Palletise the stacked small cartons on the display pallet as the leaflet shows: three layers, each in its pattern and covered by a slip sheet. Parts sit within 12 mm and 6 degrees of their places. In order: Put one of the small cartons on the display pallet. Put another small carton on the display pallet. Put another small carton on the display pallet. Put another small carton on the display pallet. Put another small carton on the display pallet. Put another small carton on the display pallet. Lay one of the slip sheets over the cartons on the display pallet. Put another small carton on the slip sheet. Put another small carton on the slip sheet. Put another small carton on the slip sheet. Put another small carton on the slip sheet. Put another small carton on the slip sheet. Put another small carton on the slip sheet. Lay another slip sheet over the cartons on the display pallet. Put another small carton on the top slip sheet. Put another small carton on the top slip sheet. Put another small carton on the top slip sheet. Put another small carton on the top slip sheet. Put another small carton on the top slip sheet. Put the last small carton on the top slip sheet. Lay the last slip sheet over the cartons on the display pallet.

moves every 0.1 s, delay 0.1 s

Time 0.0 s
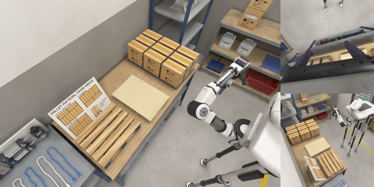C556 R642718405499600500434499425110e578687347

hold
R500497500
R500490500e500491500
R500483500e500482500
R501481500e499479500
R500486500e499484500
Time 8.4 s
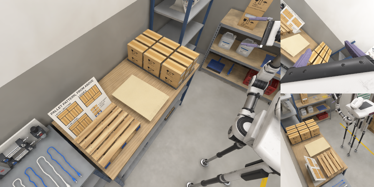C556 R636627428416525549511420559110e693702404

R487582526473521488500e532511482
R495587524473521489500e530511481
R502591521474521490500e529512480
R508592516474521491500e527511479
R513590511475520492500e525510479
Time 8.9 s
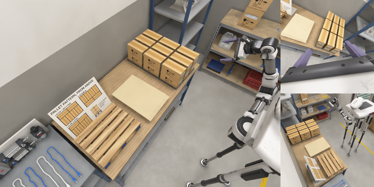C556 R631671441445564554526452584110e709708394

R517587504476519493500e523510479
R520583498478519494500e521510479
R521577493479518494500e519510480
R520569489481516495500e516509482
R519560486483514496500e514508483
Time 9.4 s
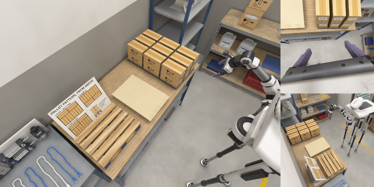C556 R641715441470588537552483584110e721714383

R517552484485512497500e512506484
R515543485488510497500e510505486
R512534487490509497500e507504490
R508525489492507498500e505503493
R505516492495504499500
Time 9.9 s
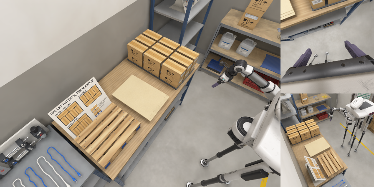C556 R648739433481596520568499573110e728718374

R503507496
R501502499
hold
hold
B502500500
B509499501
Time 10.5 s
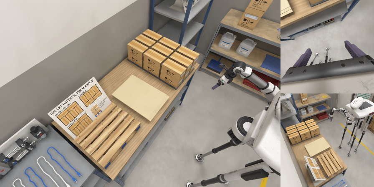C556 R649741432481597518569500572110e728719374

B519498502
B530498503
B541497504
B550496505
B557495505
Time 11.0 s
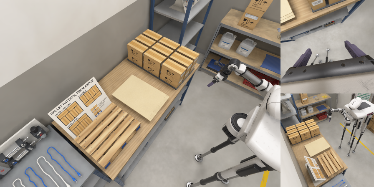C556 R638741442481596518568500573110e716719386

B563495505
B567495506
B570495507
B570495507
B569494506
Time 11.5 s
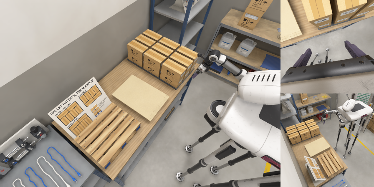C556 R613741462481597518567500574110e694719406

B566494506
B561495506
B555496506
B547497505
B538497503
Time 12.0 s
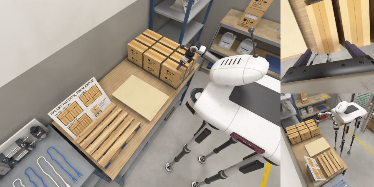C556 R584741486480597517565500576110e664719433

B528498502
B518498502
hold
hold
hold
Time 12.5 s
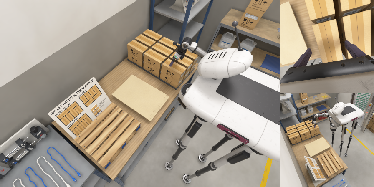C556 R575741493480597517564500576110e658719439

hold
hold
hold
hold
R501501500500500500497
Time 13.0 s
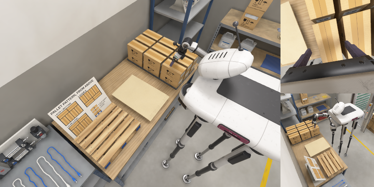C556 R575741493480597517564500576110e658719439

R503510499
R505520499500499500500
R505528499
R502531500
R500527500
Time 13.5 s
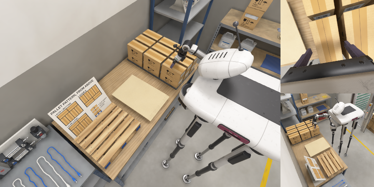C556 R577748493480597517564500577107e660723437

R500518500
R500508499
R500502500
hold
R500500500500500500484
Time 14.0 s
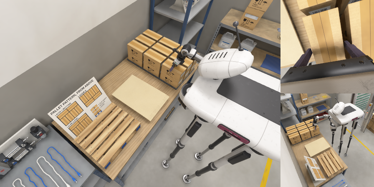C556 R577756492480596517564500577107e661728436

hold
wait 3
R500500500
hold
hold
R499491499500500500495
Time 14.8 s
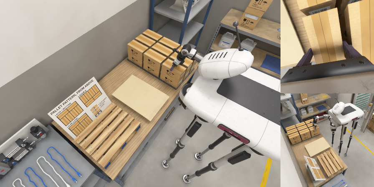C556 R577756492480596517564500577095e661728436

R495482495
R486481484
R476485472
R467489462
R462491458
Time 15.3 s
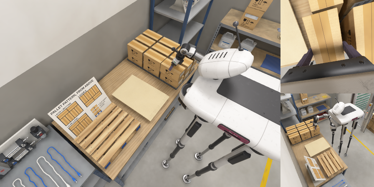C556 R571750486480597517564499577095e659723438

R461493456500498500500
R460494456500496501500
R459495456499493501500
R457495457499490500500
R456496457500487500500
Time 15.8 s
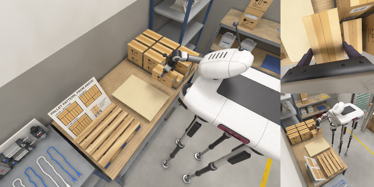C556 R549746462479597516559500581095e647711451

R456497457500485501500
R456498458500484501500
R455499459499483500500
R454500460499483500500
R452500461500484501500
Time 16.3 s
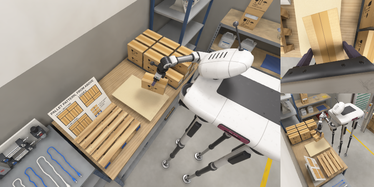C556 R529746443476597510537499593095e628702463

R452501462500484501500e434486519
R452501463500484500500e426501520
R451502464500484500500e425506516
R450503464500484501500
R451504464500484501500
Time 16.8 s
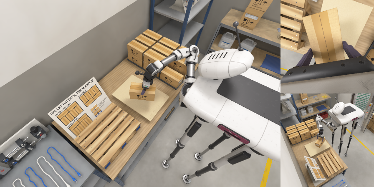C556 R502747422475597502507499600095e585698474

R451503465500484501500
R451503466500484500500
R451504466500484500500
R452504465500484501500
R452503464500484501500
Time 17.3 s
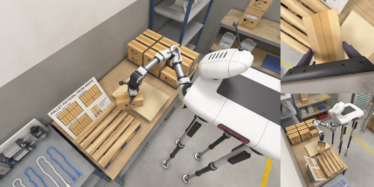C556 R476749403476597495478500598095e553697468

R452502464500484501500
R452502464500484501500
R454502463500484501500
R455501462500484500500
R455501461500484500500
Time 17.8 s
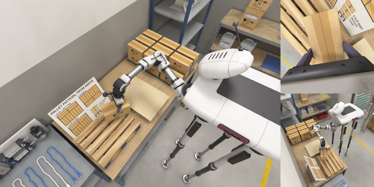C556 R452750384478597488451500587095e526701454

R455501461500484501500
R455500461500484501500
R455499462500485501500
R455500462500486501500
R455500463500488501500
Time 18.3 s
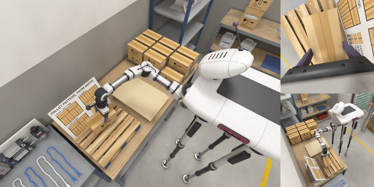C556 R429750364483597482429500570095e505706430

R457499466500491501500
R460499470500494501500
R467499477
R476500485501499501500
R487499494
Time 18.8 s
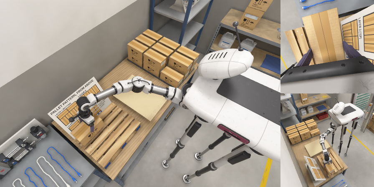C556 R411751349485597479421501561095e496710406

R495499499
hold
hold
R499507504
R499514507
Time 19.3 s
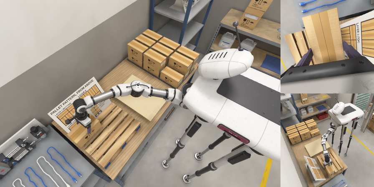C556 R407751347484597480421500561095e495710400

R500517507499500500500
R501515504
R501511502
R501508500500500500514
R500504500500500500505
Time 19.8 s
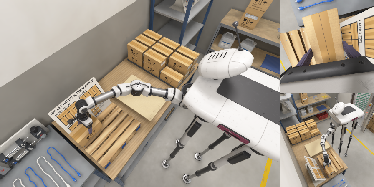C556 R407758349484597479420500561095e495714404

hold
hold
hold
R500500500501500500495
hold
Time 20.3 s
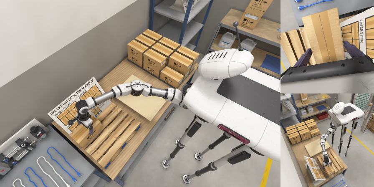C556 R407759349484597479420500561100e495714404

hold
hold
R500500500500500500496
hold
hold
R500500500499500500506
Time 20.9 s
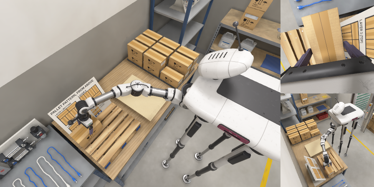C556 R407759349484597480420500561104e495714404

hold
hold
R500491500
R500481500
R501475500
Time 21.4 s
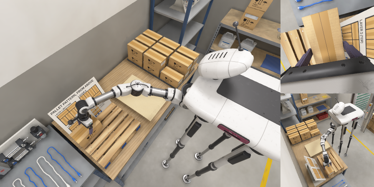C556 R407758349484597479420500561100e495714404

R502475501
R506479508500501500500
R512485518500501500507
R521492532500502500500
R529496542500504499500
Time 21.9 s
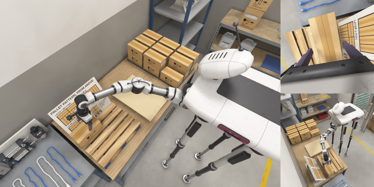C556 R411746354484597479421500561100e499707413

R533499547500507499500
R534499548500509498500
R535499548500512498500
R535499549500514498500
R535500549500515497500
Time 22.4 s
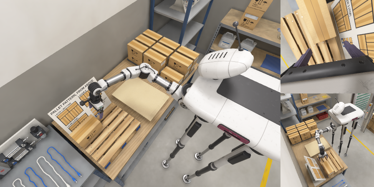C556 R426745376482597482430500572107e510704437

R534500549500515497500
R534499549500515497500
R535499549500515498500e540498535
R535500549500515498500
R535500549500515498500
